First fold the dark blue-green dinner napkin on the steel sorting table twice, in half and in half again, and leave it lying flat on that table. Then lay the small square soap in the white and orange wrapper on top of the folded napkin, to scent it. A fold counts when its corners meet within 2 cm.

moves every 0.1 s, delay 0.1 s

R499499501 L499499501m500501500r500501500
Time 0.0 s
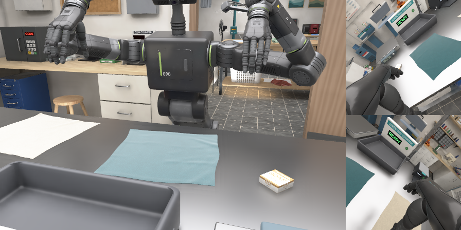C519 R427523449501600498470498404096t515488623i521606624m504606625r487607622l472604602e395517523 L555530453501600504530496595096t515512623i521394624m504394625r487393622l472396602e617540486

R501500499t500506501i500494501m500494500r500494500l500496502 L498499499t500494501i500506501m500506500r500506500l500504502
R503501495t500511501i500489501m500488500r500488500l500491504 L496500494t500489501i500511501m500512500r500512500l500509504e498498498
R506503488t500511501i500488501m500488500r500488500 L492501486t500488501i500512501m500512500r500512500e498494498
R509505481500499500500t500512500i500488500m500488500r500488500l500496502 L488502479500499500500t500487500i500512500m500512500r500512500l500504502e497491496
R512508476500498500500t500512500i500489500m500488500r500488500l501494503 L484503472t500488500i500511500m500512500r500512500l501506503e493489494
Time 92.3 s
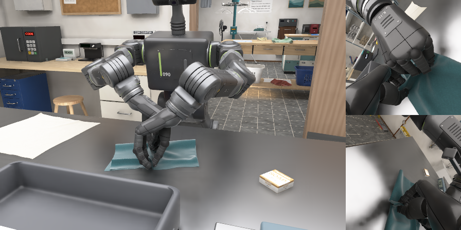C519 R486578418498598481598499482000t515538626i521552626m504550627r487547622l472549609e432545500 L487578397499598479598497482000t516457623i521442625m504446624r488449622l473447609e550544464

hold
hold
R500497502 L500497502
R500495502 L500495502
R499491501 L500491502
R499488501 L500489502
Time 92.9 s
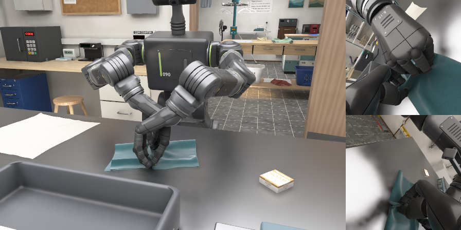C519 R486577418498598481598499482000t515537626i521551626m504550627r487547622l472549609e432545500 L487577397499598479598497482000t516457623i521442625m504446624r488449622l473447609e550544464

R499484502 L499485502
R499482502 L499482503
R499481502 L499480504
R500481503 L500479504
R499479504500501500500 L499478505
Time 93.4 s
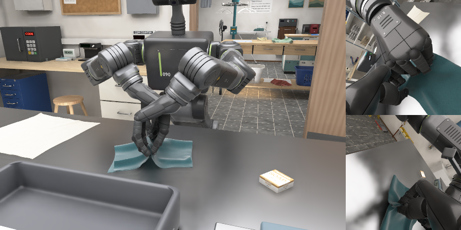C519 R486569418498598481598499482000t515537626i521551626m504550627r487547622l472549609e432541499 L487569398499598479598497482000t516457623i521442625m504446624r488449622l473447609e549540464

R498478505 L497478506500501500500
R496477507500502500500 L495478507500502500500
R496478508500503499500 L494478508500503500500
R495481509500503499500 L494481509500503500500
R495482509500503500500 L493482510500503500500
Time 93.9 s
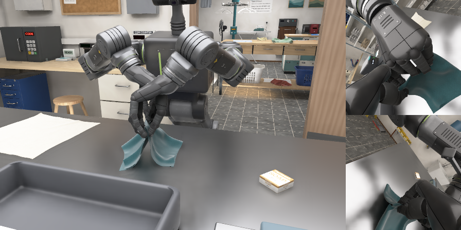C519 R485558421498598481598498478000t515537626i521551626m504550627r487547622l472549609e429536500 L484558401498598479598498479000t516457623i521442625m504446624r488449622l473447609e547533464

R494483511500504500500e489491504 L492484512500504500500
R495484513500504500500e487492505 L491485514500504500500
R493485515500503500500 L490486516500503500500
R493487517500503500500 L490488517500503500500
R492488517500504500500 L489488518500504500500
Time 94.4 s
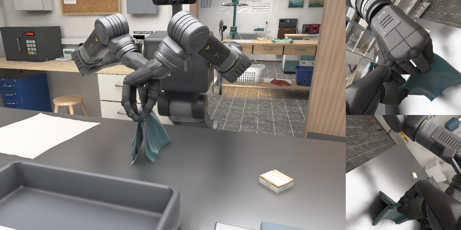C519 R481550427496598481596498472000t515537626i521551626m504550627r487547622l472549609e421533503 L479551407497598479596498473000t516457623i521442625m504446624r488449622l473447609e546531464

R491490518500504500500 L489490519500504500500
R491492518500504500500 L488492519500504500500
R491494517501504500500 L488493518500504500500
R491495516501503500500 L488494517500504500500
R491496515500503500500 L489495515500503500500
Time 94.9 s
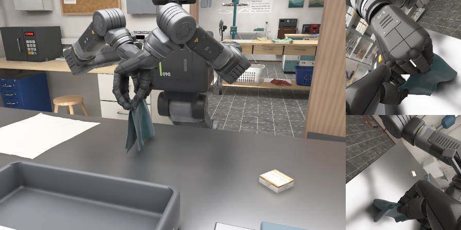C519 R476547436495598481594498466000t515537626i521551626m504550627r487547622l472549609e413533507 L473547416495598479594497466000t516457623i521442625m504447624r488449622l473447609e545532465

R493497514500503500500 L491496513501503500500
R495497512 L493496512
R496497508500501500500 L495497509500502500500
R498498505500501500500 L497499505
hold
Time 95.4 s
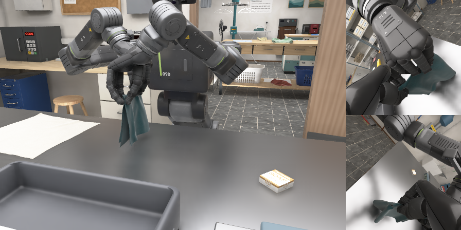C519 R473546440495598481593498462000t515537626i521551626m504550627r487547622l472549609e408534510 L469546421495598480593497462000t516457623i521442625m504447624r488449622l473447609e543533465

hold
R500499501
hold
hold
hold
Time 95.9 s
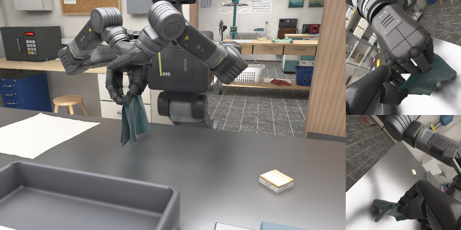C519 R473546441494598482593498462000t515537626i521551626m504550627r487547622l472549609e408534510 L469546421495598480593497462000t516457623i521442625m504447624r488449622l473447609e543533465

hold
R501499501 L501499501
hold
L501499501
R501499501
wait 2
R502499501500500501500 L502499501500500501500
